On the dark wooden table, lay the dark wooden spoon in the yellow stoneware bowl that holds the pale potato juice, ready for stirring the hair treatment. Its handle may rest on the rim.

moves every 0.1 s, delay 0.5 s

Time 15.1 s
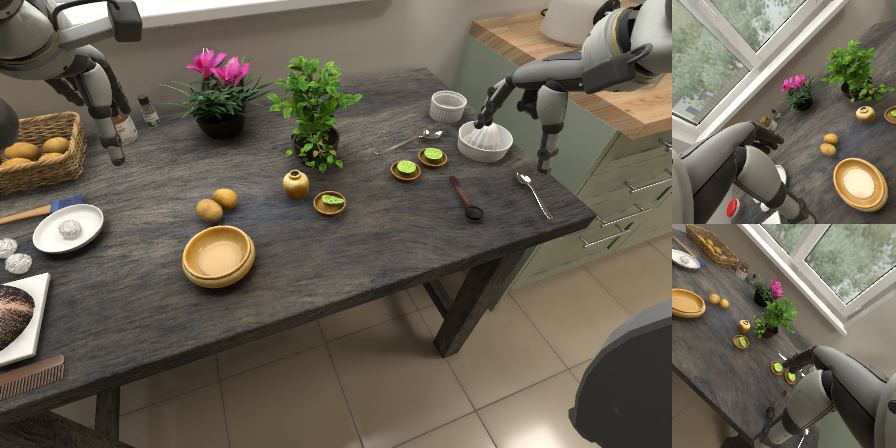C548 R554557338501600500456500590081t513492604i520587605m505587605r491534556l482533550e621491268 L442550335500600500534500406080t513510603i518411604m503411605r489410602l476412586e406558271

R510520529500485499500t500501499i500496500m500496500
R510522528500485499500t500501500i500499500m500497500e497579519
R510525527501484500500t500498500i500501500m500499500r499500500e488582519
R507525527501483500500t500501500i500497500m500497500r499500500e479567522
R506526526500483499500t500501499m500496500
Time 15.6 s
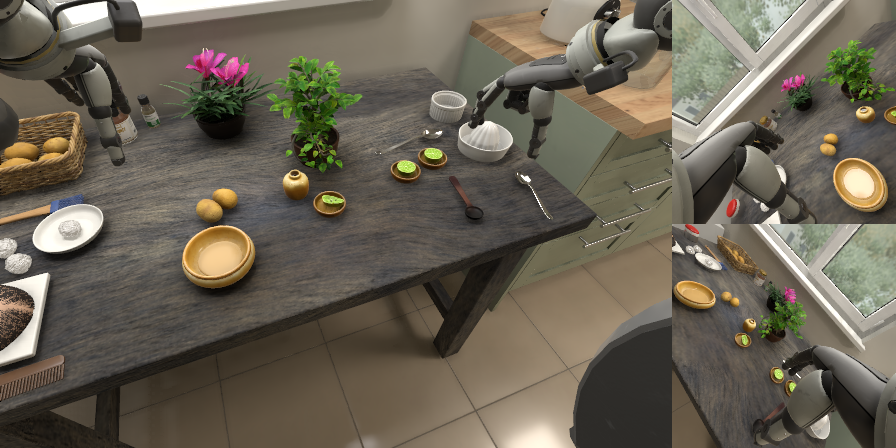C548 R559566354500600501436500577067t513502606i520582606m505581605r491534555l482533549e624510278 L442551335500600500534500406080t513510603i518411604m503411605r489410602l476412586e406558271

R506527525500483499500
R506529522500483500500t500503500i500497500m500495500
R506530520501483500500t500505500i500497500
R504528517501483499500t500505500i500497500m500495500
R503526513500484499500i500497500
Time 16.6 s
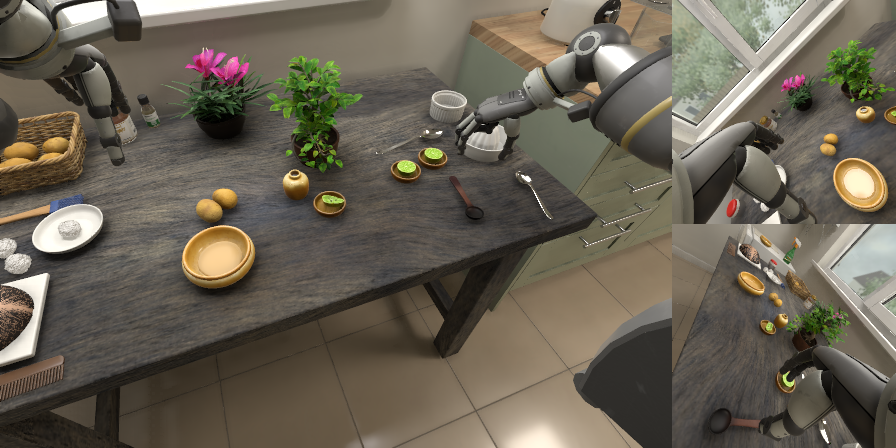C548 R567594379500600501403500524054t513506605i520574606m505571605r491534556l482533550e601557302 L442550335500600500534500406080t513510603i518411604m503411605r489410602l476412586e406558271

R501517502500491500500i500496500
R500514500500492500500t500501500i500499500
R500510500500494499500t500508499i500496499m500495499r500500499l500500499
R500507501500496499500t500501500i500498500m500499500r501500500l500499500
R500505500500497500500t500502500i500498500m500499500r501500500l500499500
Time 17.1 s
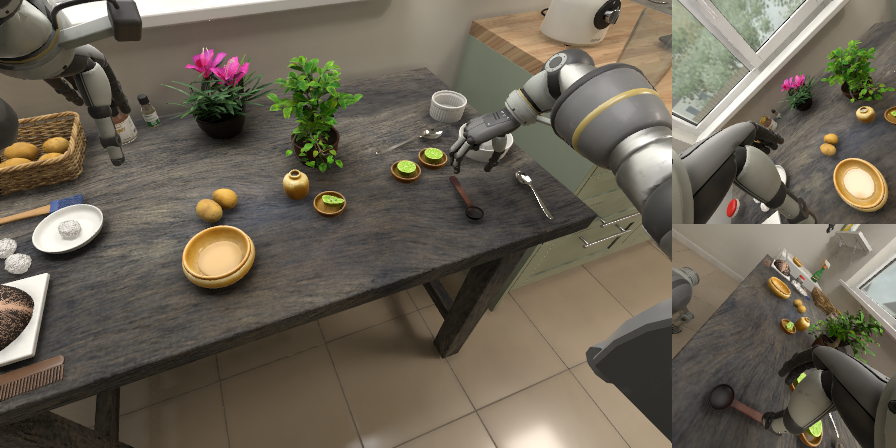C548 R569607383500600501400500500043t513512605i519569606m505566605r491534556l482533550e589559311 L442550335500600500534500406080t513510603i518411604m503411605r489410602l476412586e406558271

Rt500498500m500501500r500500501l500500501
Rr499500500
hold
Rt500499500
hold
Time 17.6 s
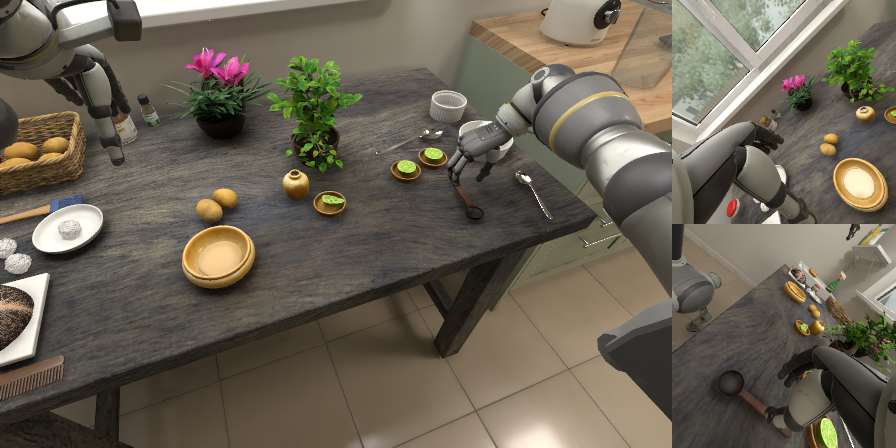C548 R569613384500600500401500487034t513517604i519565605m505563605r492534555l482533550e584558315 L442550335500600500534500406080t513510603i518411604m503411605r489410602l476412586e406558271

R500501500i500499500
R500503500
R501506500t500502500
R501508499t500507499i500497499m500497499r500500499l500500498
R501510499t500501500i500499500m501500500r501500500l500500499
R502512499t500504500i500497500m500498500r500500499
R502513499t500499501i501500500m500500501r500500501l500500501
R502513499t500501500i500499500
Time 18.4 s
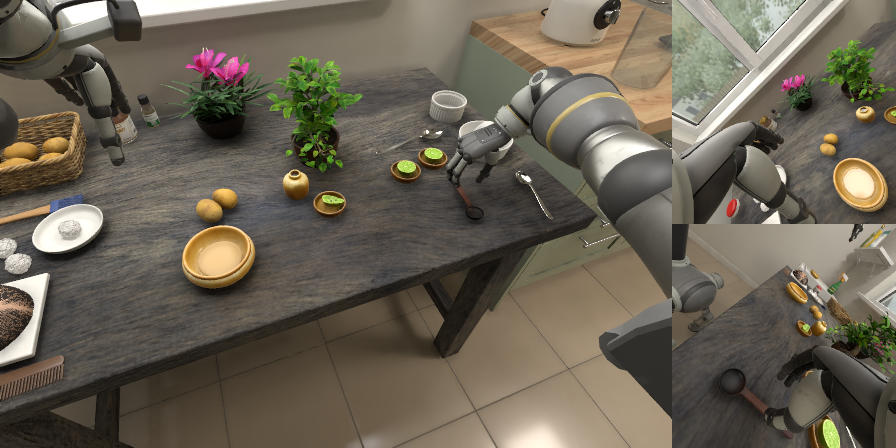C548 R569614384500600501401500487036t513515604i519564606m505563605r491534556l482533550e583558315 L442550335500600500534500406080t513510603i518411604m503411605r489410602l476412586e406558271

R501511499t500506499i500497500m500497500r500500499l501500499
R499509499t500501500i500500501m500499500r500501500l501500500
R499507499t500504499i500498499m500498499r500500499
R500504500t500497501i501500500m500499500r500500501l500500501
R500502501m500500501
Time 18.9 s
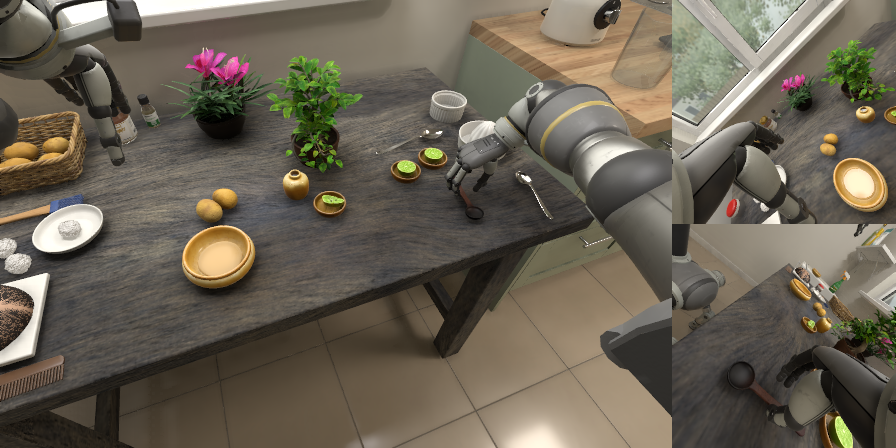C548 R570620383499600500401500487030t513519604i520561605m505562605r492534555l482533550e580559316 L442550335500600500534500406080t513510603i518411604m503411605r489410602l476412586e406558271

Rm500500501
Rt500498500
Rt500498500i499500500
hold
Rt500504500i499496500m500496500
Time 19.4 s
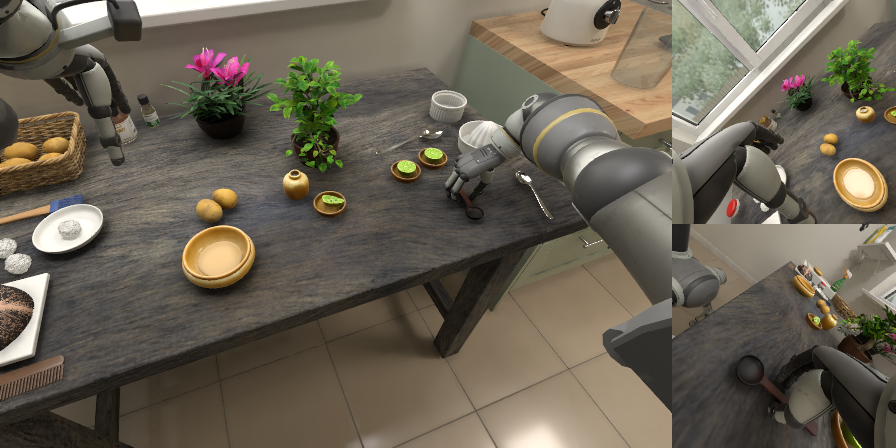C548 R570624383499600501401499487025t513521604i520559605m505559605r492534555l482533550e577558318 L442550335500600500534500406080t513510603i518411604m503411605r489410602l476412586e406558271

Ri500494500m500495500
Rt500505500m500495500
Rt500505500i500494500m500495500
Ri500494500m500495500
Rt500505500i500494500m500495500
Rt500505500i500493500m500494500
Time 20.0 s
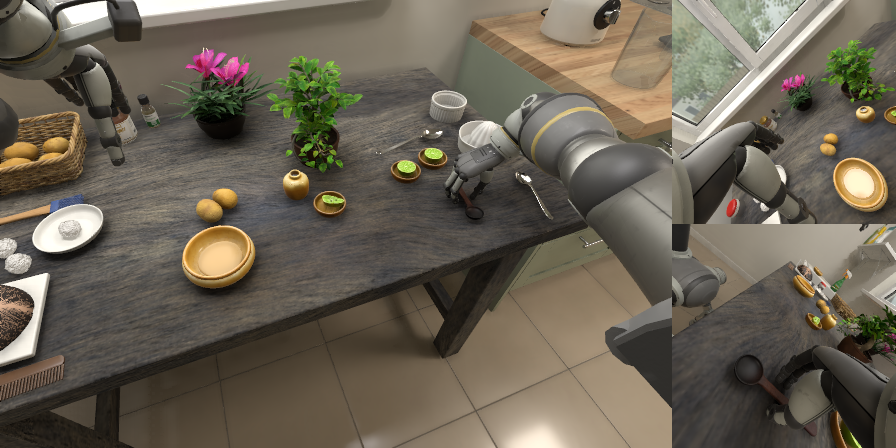C548 R570624383499600501401499487023t513522604i520557606m505557605r492534556l482533550e577558318 L442550335500600500534500406080t513510603i518411604m503411605r489410602l476412586e406558271

Rt500505500i500493500m500494500
Rt500500499i500492499m500499499
Rt500505498i499497498m500498498r500500499
R501502499t501511497i499496498m500496498r500500498l500500498
Rt501516495i498496497m500494497r500500497
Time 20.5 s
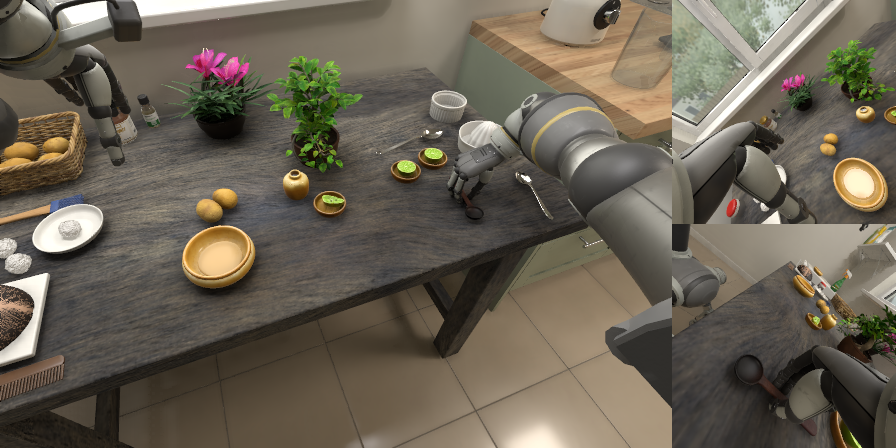C548 R570624383499600501401499487011t513527605i520550606m505550606r492534556l482533550e577558318 L442550335500600500534500406080t513510603i518411604m503411605r489410602l476412586e406558271

Rt502514496l501500498
Ri498494498r500500498l501500498
Rr500500498
Rr500500498l500500498
hold
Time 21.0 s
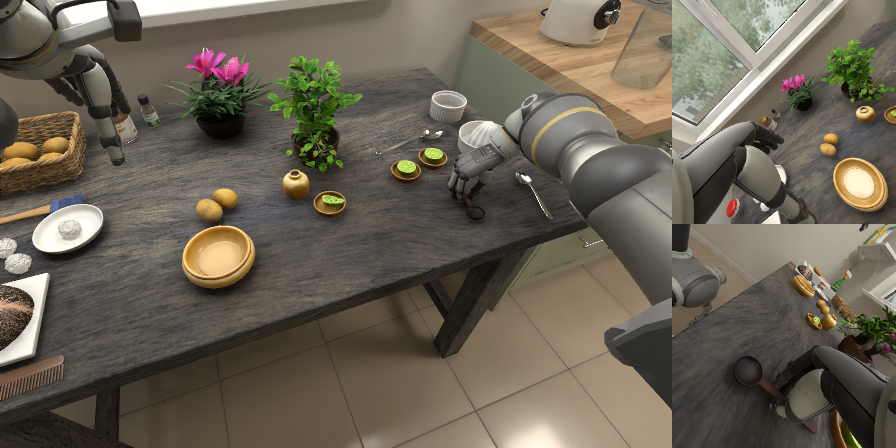C548 R570624383499600501401499487007t513528604i520547606m506548605r492534554l482533549e577558317 L442550335500600500534500406080t513510603i518411604m503411605r489410602l476412586e406558271

R500501500r500500498l500500498
R501499500
R501497501
R501494501t501513496m499494498r500501498l500501498
R500491500
R500489499
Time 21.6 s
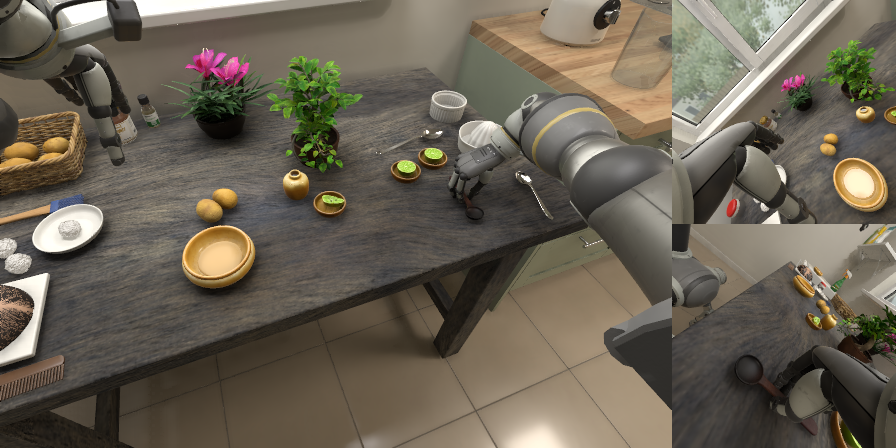C548 R570624383499600501401500487006t513528604i520547606m506548605r492533551l482533546e577558317 L442550335500600500534500406080t513510603i518411604m503411605r489410602l476412586e406558271

R500488499
R499489500r500501499l500501499
R500490501
R500490501
R499492500
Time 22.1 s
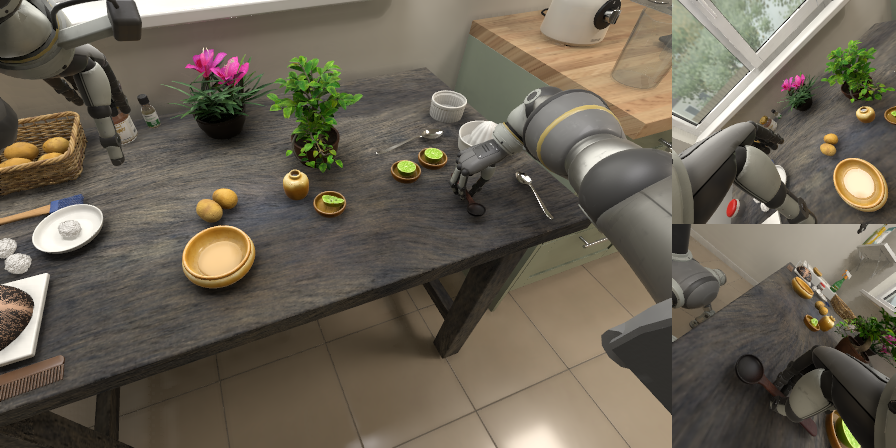C548 R570620383500600501401500487006t513529604i520547606m505548606r492534548l482534543e581559316 L443550335500600500534500406080t513510603i518411604m503411605r489410602l476412586e406558271

R499495499
hold
hold
hold
R500499500
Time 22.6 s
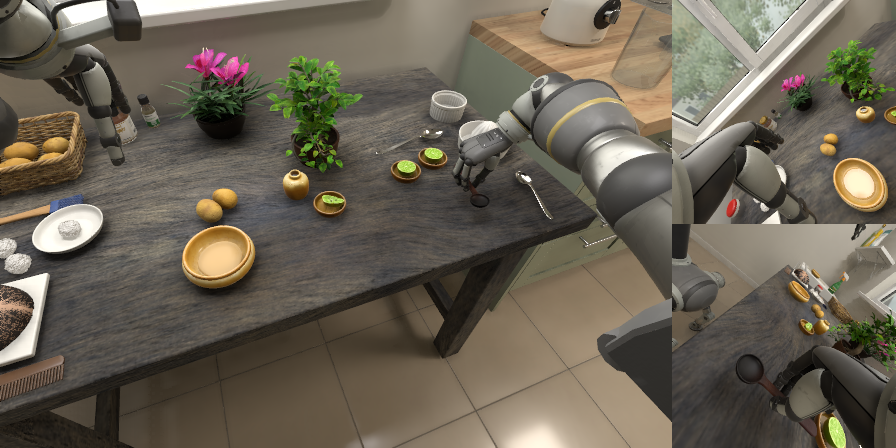C548 R570615383500600501401500487006t513529604i520547606m505548606r492535547l482535542e584559314 L442550335500600500534500406080t513510603i518411604m503411605r489410602l476412586e406558271

R499498499
R498497499501500500500
R497497499501501500500
R495495498501501500500
R493495497502501500500
R492494496502502500500e512502491
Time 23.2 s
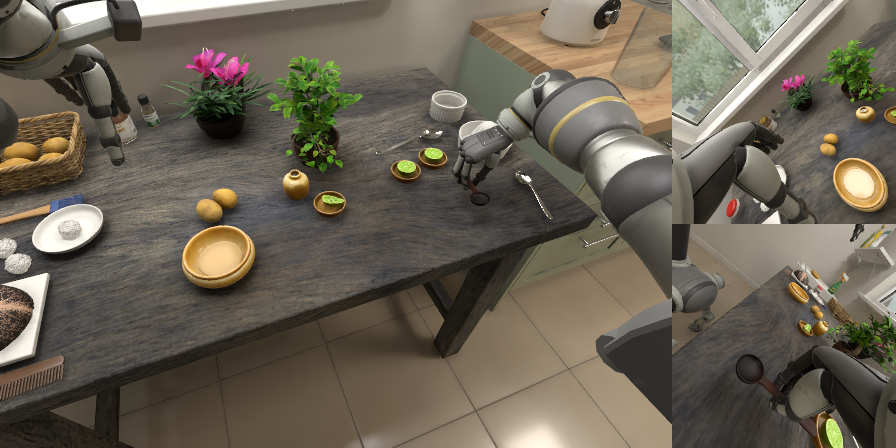C548 R569614382500600501401500487006t513529604i520547606m505548606r492535547l482535542e585559313 L442550335500600500534500406080t513510603i518411604m503411605r489410602l476412586e406558271

R490494495502502500500
R486494494502502500500
R483494494502502500500
R480493493502502500500
R477491491503502500500
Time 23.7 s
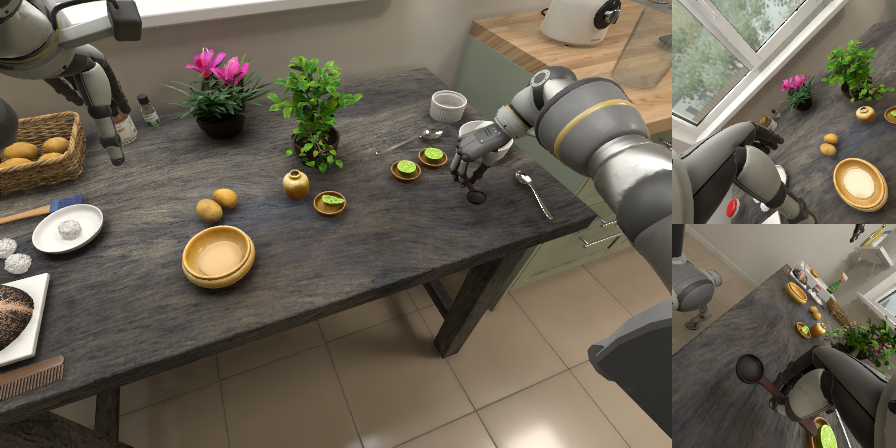C548 R566611381500600504401500489006t513529604i520547606m505548606r492535547l482535542e590561309 L442550335500600500534500406080t513510603i518411604m503411605r489410602l476412586e406558271

R474489491503503500500
R470489491503503500500
R465490489503503501500
R461490487503503501500
R458491486504503500500
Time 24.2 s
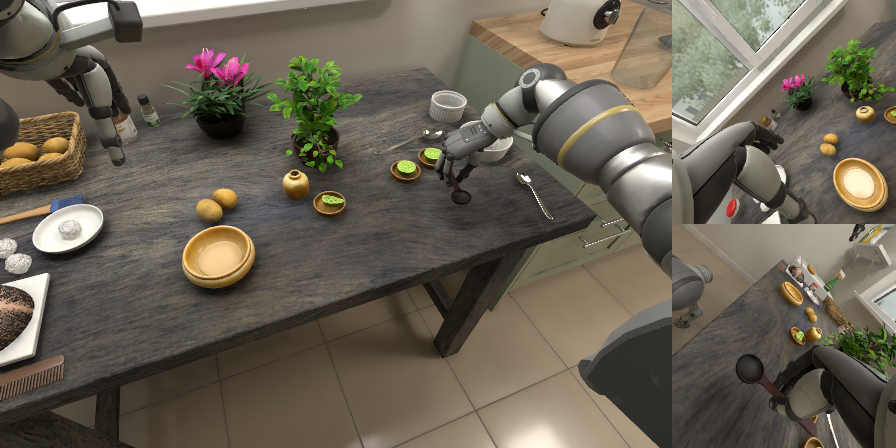C548 R556608378501600508400501493006t513529604i520547606m505548606r492535547l482535542e595563304 L442551335500600500534500406080t513510603i518411604m503411605r489410602l476412586e406558271

R455493485504503500500
R452494484504503500500e491506503
R451493485504504500500
R449493485504504500500
R448493485504503500500
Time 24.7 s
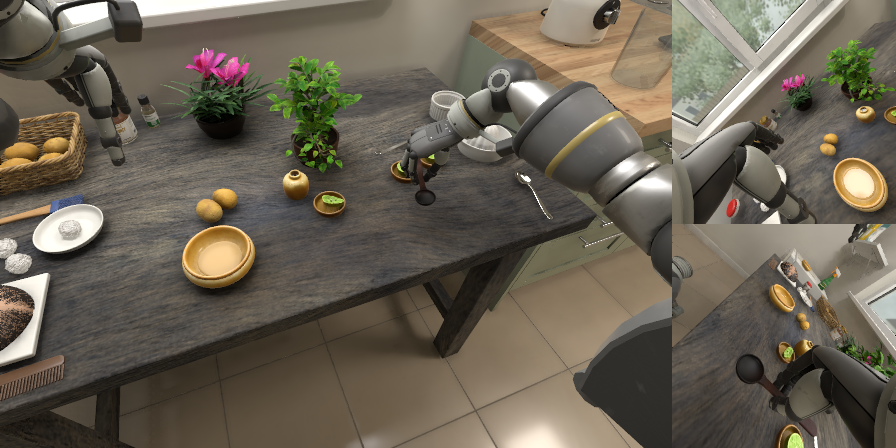C548 R539602373501599514400501498006t513529604i520547606m505548606r492535547l482535542e596566302 L442551335500600500534500406080t513510603i518411604m503411605r489410602l476412586e406558271

R448495485504503500500
R449497485504504500500t500512496i500494498r499501499
R450500487504504500500
R451503488504503500500
R454504488504503500500
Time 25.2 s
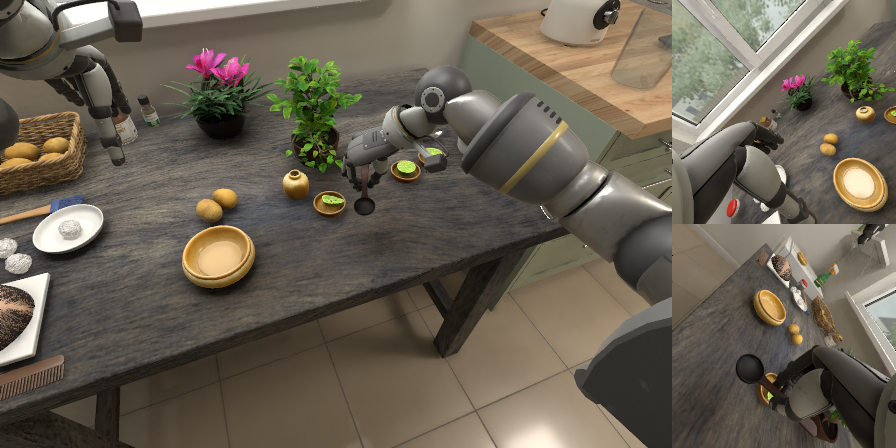C548 R512599365503598521400502505006t513529604i520547606m505548606r492535547l482535542e589570304 L442551335500600500534500406080t513510603i518411604m503411605r489410602l476412586e406558271

R458505487504504500500
R462504488504504500500
R464504490504503500500
R468505492504503500500
R472506493503503500500
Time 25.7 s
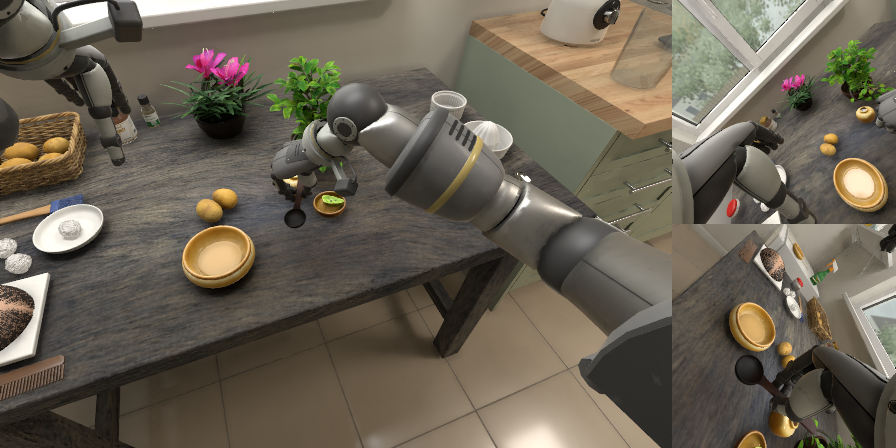C548 R482599357505596529401502513006t512529604i521547606m505548606r491536547l482535542e568577309 L442551335500600500534500406080t513510603i518411604m503411605r489410602l476412586e406558271

R477507495503502500500
R481508496503502500500
R485509497503502500500
R488509497503502500500
R490508498502502500500
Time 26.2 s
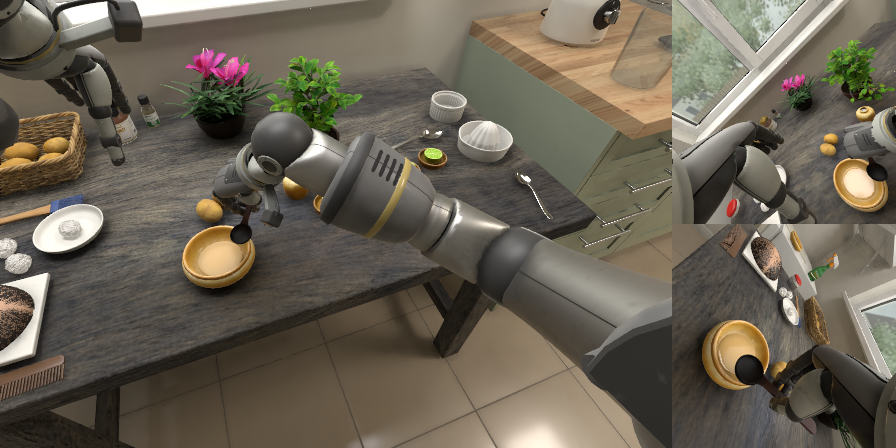C548 R464601352507594535402501519006t512529604i521547606m505548606r491536547l482535542e555581309 L442551335500600500534500406080t513510603i518411604m503411605r489410602l476412586e406558271

R492507499502502500500
R494506499502502500500
R496505499
R498504500501501500500t502512496i498494498m499493497
R499504501501501500500
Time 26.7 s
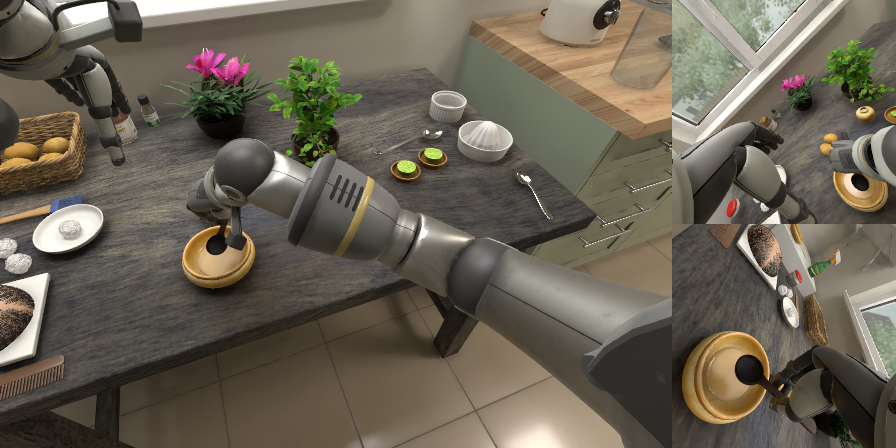C548 R455606351509591539403500523006t512529604i521547606m505548606r491536547l482535542e545583306 L442551335500600500534500406080t513510603i518411604m503411605r489410602l476412586e406558271

hold
R499501500
hold
hold
hold
